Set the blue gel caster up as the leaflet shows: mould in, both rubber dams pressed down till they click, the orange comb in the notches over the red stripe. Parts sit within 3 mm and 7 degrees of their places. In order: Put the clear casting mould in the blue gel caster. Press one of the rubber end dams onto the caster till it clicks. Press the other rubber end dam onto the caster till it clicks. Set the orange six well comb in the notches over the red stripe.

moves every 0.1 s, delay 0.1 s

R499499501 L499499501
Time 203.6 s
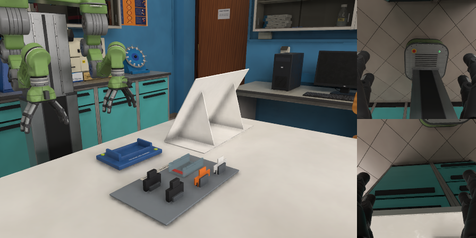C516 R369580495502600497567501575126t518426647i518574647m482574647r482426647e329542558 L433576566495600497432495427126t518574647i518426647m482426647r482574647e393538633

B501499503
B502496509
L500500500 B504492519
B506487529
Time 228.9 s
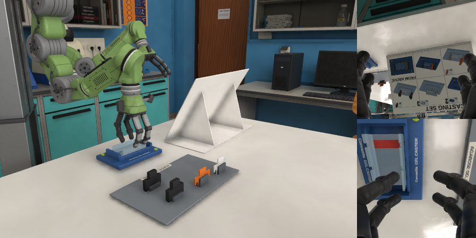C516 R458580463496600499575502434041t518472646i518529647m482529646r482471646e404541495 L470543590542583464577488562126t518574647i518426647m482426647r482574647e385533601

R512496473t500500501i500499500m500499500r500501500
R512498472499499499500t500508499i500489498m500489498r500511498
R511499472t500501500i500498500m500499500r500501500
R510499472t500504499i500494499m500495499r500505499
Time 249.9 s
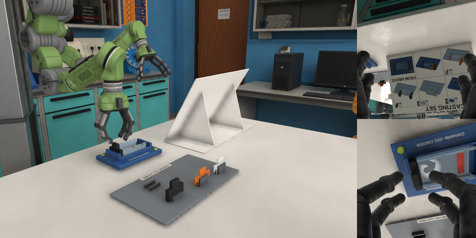C516 R442579458500600496582502557035t519474646i518525646m482526646r482474646e389536505 L470543590542583464577488562126t518574647i518426647m482426647r482574647e385532601

R515498481500510499500
R515498481500511500500
R514497481500513500500
R513498482500514499500
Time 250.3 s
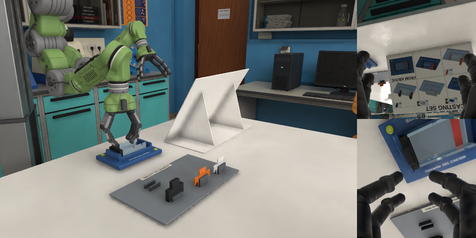C516 R448578450500600497590501544035t519474646i518525646m482526646r482474646e398536499 L470543590542583464577488562126t518574647i518426647m482426647r482574647e385532601

R513499483500514499500
R513499483500514499500
R514499482499514500500
R514499481499514500500
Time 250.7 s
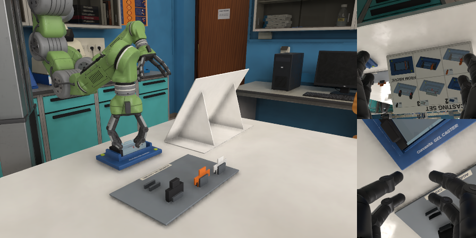C516 R455578443500600497598501522035t519474646i518525646m482526646r482474646e407536491 L470543590542583464577488562126t518574647i518426647m482426647r482574647e385532601

R514498481500514499500
R514498481500515499500
R515499481499515500500
R515499482499514500500
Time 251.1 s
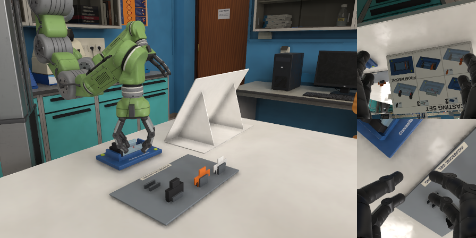C516 R461578437499600498600501500035t519474646i518525646m482526646r482474646e415535483 L470543590542583464577488562126t518574647i518426647m482426647r482574647e385532601

R515498482499514499500
R515498482499514499500
R515499482500514499500
R514499482500514499500
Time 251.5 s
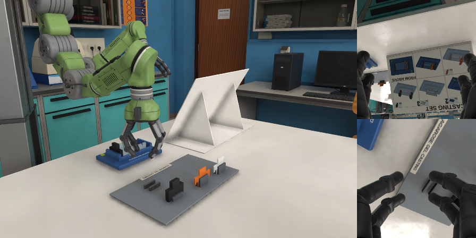C516 R468578430498600497598502479035t519474646i518525646m482526646r482474646e422533476 L470543590542583464577488562126t518574647i518426647m482426647r482574647e385532601

R514499482499515500500
R515498483499515500500
R516498484499514499500
R516498484499514499500
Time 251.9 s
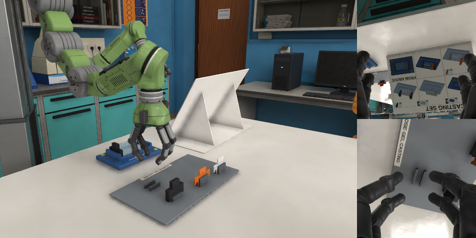C516 R476578424497600498591502458035t519474646i518525646m482526646r482474646e429530470 L470543590542583464577488562126t518574647i518426647m482426647r482574647e385532601

R515499483500514499500
R515499483500512499500
R515500483499509499500
R514502483499506499500
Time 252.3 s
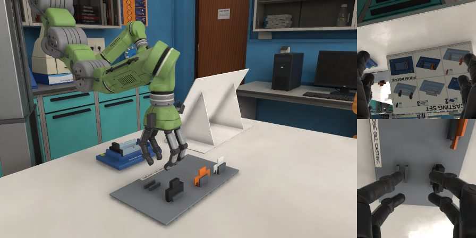C516 R483578419497600499582502443035t519474646i518525646m482526646r482474646e434525465 L470543590542583464577488562126t518574647i518426647m482426647r482574647e385532601

R513503484499504500500
R510508488499503500500
R507513493
R503518497
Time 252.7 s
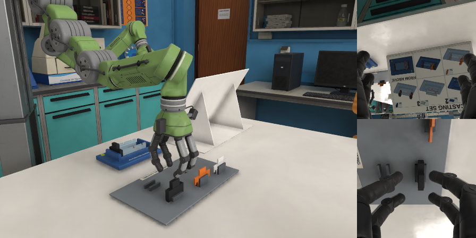C516 R489581412496600498577502437035t519474646i518525646m482526646r482474646e439518459 L470543590542583464577488562126t518574647i518426647m482426647r482574647e385532601

R500518499499500499500
R498512501
hold
R498500501
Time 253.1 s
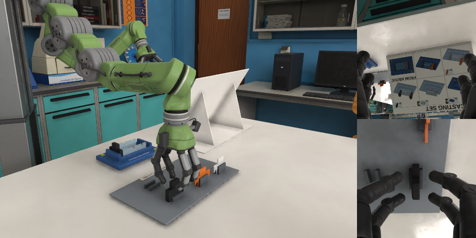C516 R490588411496600498577502436035t519474646i518525646m482526646r482474646e440517458 L470543590542583464577488562126t518574647i518426647m482426647r482574647e385532601

hold
Rt500503500i500498500m500498500r500502500
R497500500t500505500i500495500m500495500r500504500
R496502499r500504500
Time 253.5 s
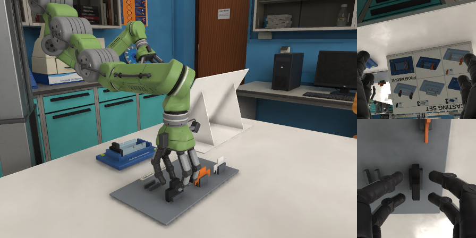C516 R490588411496600498577501436032t519476646i518525646m482525646r482475646e440517459 L470543590542583464577488562126t518574647i518426647m482426647r482574647e385532601

R496501500t500505500i500495500m500495500r500504500
Rt500505500i500495500m500495500r500504500
Rt500505500i500495500r500504500
Rt500505500i500495500m500495500r500504500
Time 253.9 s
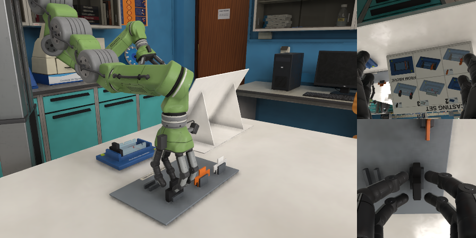C516 R489589411496600498577501436020t519483646i518518646m482519646r482480646e440518459 L470543590542583464577488562126t518574647i518426647m482426647r482574647e385532601

Rt500505500i500495500m500495500r500504500
Rt500505500i500495500m500495500r500504500
Rt500505500i500495500m500495500r500504500
Rt500505500i500495500m500495500r500504500
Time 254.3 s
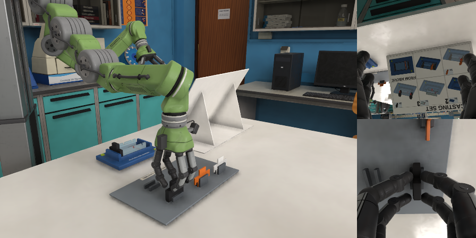C516 R490589411496600498577501436008t519489647i518513647m482513646r482485646e440518459 L470543590542583464577488562126t518574647i518426647m482426647r482574647e385532601

Rt500499500i500499500m500495500r500504500
Rt500499500m500501500r500504501
Ri500501499r500504500
Rt500507497i500492496m500491496r500506497
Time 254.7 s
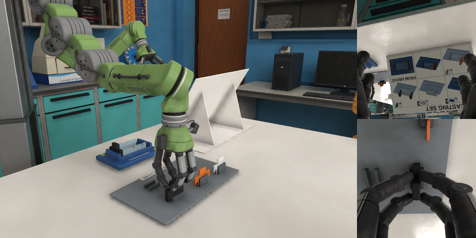C516 R490589411496600498577501436007t519488647i518512647m482512647r482488647e440518459 L470543590542583464577488562126t518574647i518426647m482426647r482574647e385532601

Rt500516492i500477489m500477489r500519489
Rt500524487i500466481m500466480r500530481
Rt500524486i500466479m500466479r500532479
R498499501t499519490i500471483m500471482r500529483
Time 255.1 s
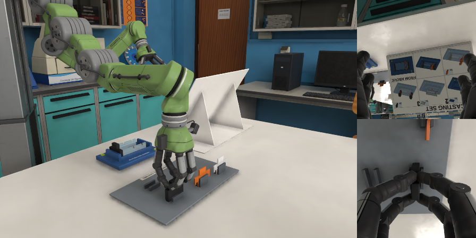C516 R490589411496600498577501436000t520494645i518507645m482507645r482491645e440518459 L470543590542583464577488562126t518574647i518426647m482426647r482574647e385532601

Rt499517491i500474485m500474485r500526485
Rt499514493i500477488m500477488r500523488
hold
Rt499515492m500477487
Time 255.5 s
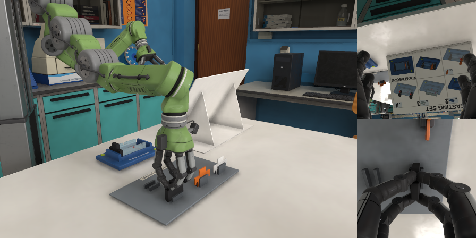C516 R490589411497600498577501436000t520494645i518507645m482506645r482490646e440518459 L470543590542583464577488562126t518574647i518426647m482426647r482574647e385532601

hold
Rt499516491i500476486m500476486r500525486
hold
Rt499517490i500475485m500475485r500526485
R498494501i500474484m500474484r500527484
R499487500t499518490r500528484
R497481502500498500500t499519489i500473483m500473483r500528483
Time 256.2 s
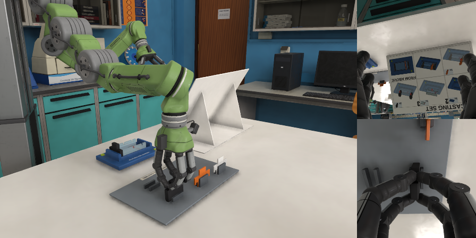C516 R489588411496600498577501437000t520494645i518507645m482506645r482490646e439518459 L470543590542583464577488562126t518574647i518426647m482426647r482574647e385532601

R494481509500494500500i500472483m500472483r500529483
R492483514501491500500t499520488i500470481m500470481r500531481
R492482516501490500500t499522487i500469479m500469479r500532479
R492484516500489500500
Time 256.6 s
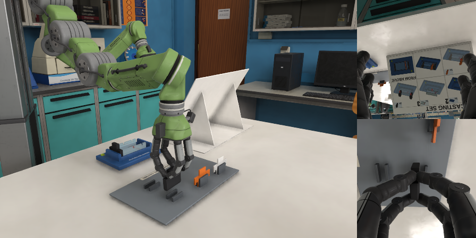C516 R488581413497600498582501442000t520494645i518507645m482506645r482490646e437521461 L470543590542583464577488562126t518574647i518426647m482426647r482574647e385532601

R493491518500487500500
R493496520501486500500
R492498522501486500500
R492498523500486500500
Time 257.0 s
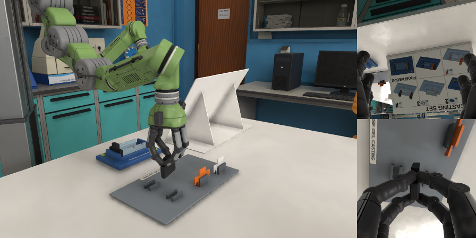C516 R484577420498600497592500461000t520494645i518507645m482506645r482490646e433527468 L470543590542583464577488562126t518574647i518426647m482426647r482574647e385532601

R492498523500486501500
R493498523500486501500
R493500523500486500500
R493500523501486500500
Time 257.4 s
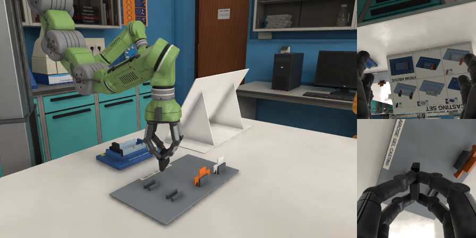C516 R481577428499600496598501480000t520494645i518507645m482506645r482490646e429531474 L470543590542583464577488562126t518574647i518426647m482426647r482574647e385532601

R493499523501486501500
R493499523500486501500
R492500523500486500500
R492500523501487500500
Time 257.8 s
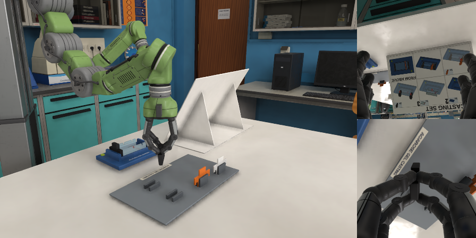C516 R478577436499600496600501502000t520494645i518507645m482506645r482490646e425533480 L470543590542584464577488562126t518574647i518426647m482426647r482574647e385532601

R492499523500487500500
R492499522500487500500
R492499522500488500500
R492499522501488500500
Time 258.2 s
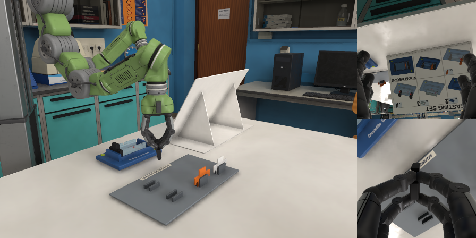C516 R476577443500600496598501518000t520494645i518507645m482506645r482490646e421535484 L470543590542583464577488562126t518574647i518426647m482426647r482574647e385532601

R491500522501489501500
R491500522500490501500
R492500521500490500500
R492500521500490500500
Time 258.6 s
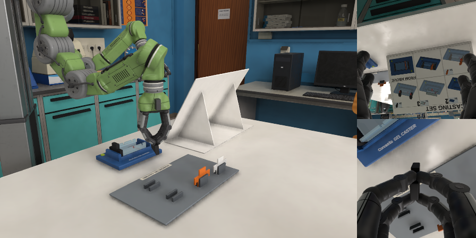C516 R473577451500600496594501535000t520494645i518507645m482506645r482490646e416536490 L470543590542583464577488562126t518574647i518426647m482426647r482574647e385532601

R492500521500491500500
R492500521500491500500
R493500522501490500500
R493500523501490500500
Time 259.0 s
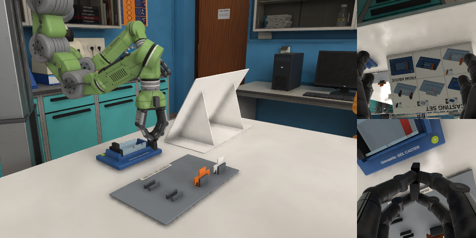C516 R470578460501600496587501549000t520494645i518507645m482506645r482490646e410537495 L470543590542583464577488562126t518574647i518426647m482426647r482574647e385532601

R492499523500490500500
R490499522500491500500
R488500522501493500500
R486501521501495500500
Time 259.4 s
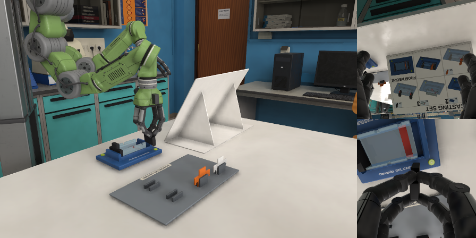C516 R468578467502600496580501560000t520494645i518507645m482506645r482490646e406537498 L470543590542583464577488562126t518574647i518426647m482426647r482574647e385532601

R485501519500496500500
R484501518500496500500
R484501518500496501500
R488500514
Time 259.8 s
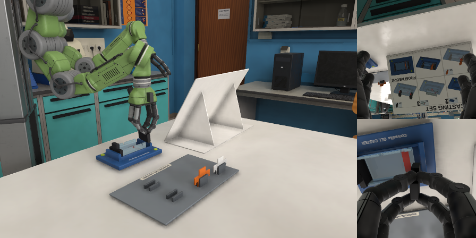C516 R463578475502600497576501565000t520494645i518507645m482506645r482490646e399538501 L470543590542583464577488562126t518574647i518426647m482426647r482574647e385532601

R493500507
R498500502501500500500
hold
hold
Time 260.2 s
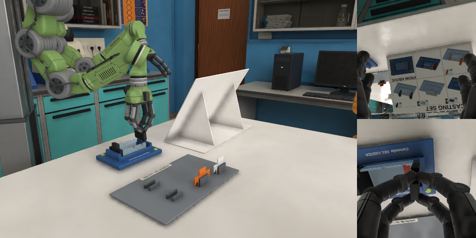C516 R460578479502600497574501567000t520494645i518507645m482506645r482490646e396538503 L469543590542583464577488562126t518574647i518426647m482426647r482574647e385532601

hold
R499499500499498501500 L498498500
R500499501498495502500
R501500501497494502500
